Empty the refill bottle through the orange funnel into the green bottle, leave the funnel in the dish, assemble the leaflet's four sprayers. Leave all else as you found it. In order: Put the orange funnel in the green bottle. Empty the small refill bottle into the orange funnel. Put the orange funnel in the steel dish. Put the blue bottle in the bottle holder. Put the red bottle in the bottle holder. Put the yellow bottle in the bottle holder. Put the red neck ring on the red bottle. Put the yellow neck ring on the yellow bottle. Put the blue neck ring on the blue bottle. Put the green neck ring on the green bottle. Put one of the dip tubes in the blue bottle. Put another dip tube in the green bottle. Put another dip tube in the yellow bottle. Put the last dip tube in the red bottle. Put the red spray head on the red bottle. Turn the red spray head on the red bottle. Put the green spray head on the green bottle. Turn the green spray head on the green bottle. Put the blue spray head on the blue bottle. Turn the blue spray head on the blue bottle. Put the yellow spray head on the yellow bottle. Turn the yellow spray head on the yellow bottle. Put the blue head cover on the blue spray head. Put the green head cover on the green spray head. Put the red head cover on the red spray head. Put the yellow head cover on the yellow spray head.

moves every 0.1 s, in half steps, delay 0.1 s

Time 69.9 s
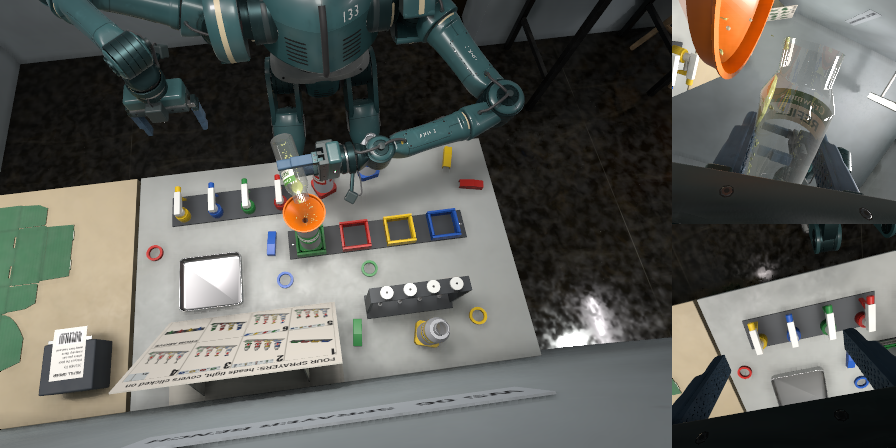C570 R402686379500600500599500513110e353642435 L460688354402498480505401484049e582687395

hold
hold
hold
hold
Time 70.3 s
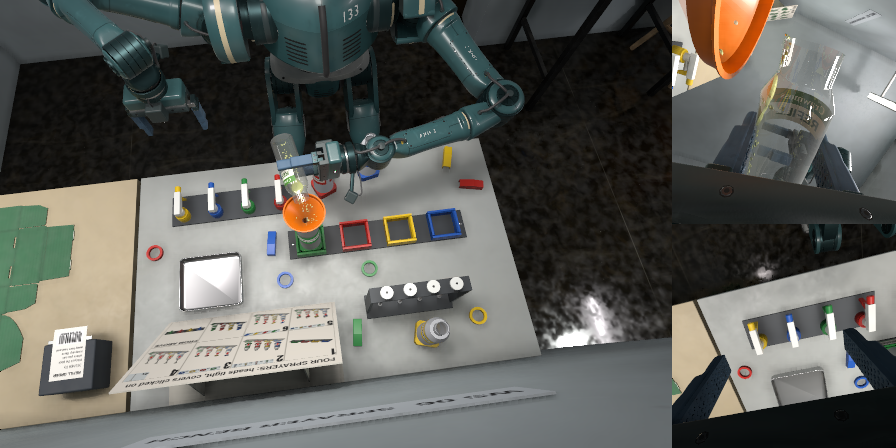C570 R402686379500600500599500513110e353642435 L460688354402498480505401484049e582687395

L500498498504500501500
L500498498506500503500
L500498498506500503500
L500498500506500503500
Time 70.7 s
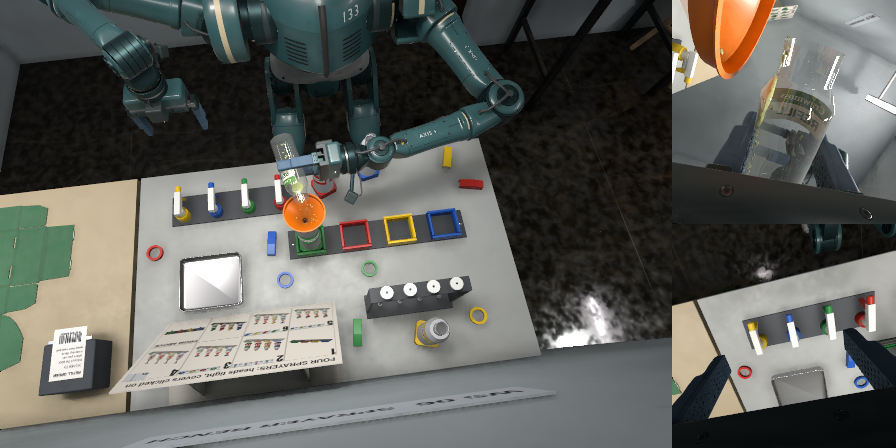C570 R402687379500600500599500513110e353642435 L460687353402498480506402482049e582687395

L500498498
L500498498504500501500
L501498496506500503500
L500498498508500503500
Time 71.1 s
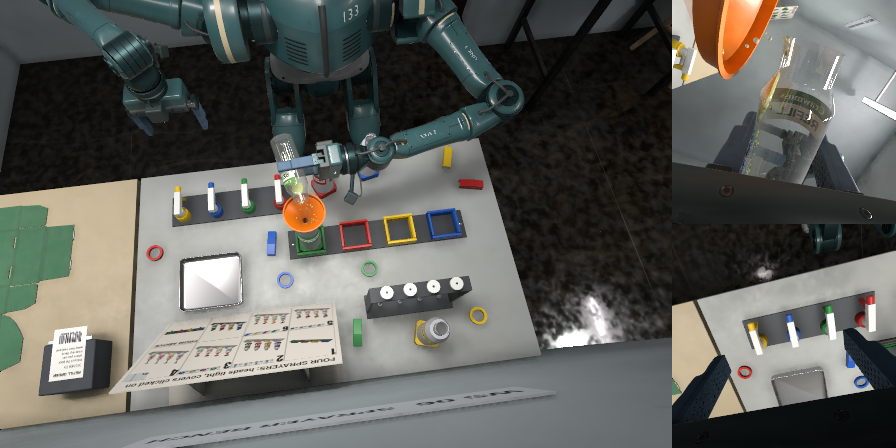C570 R402686379500600500599500513110e353642435 L460687353402497480507403478049e582687395

L500498498506500503500
L500496498506500501500
L501498496506500501500
L502498496506500503500
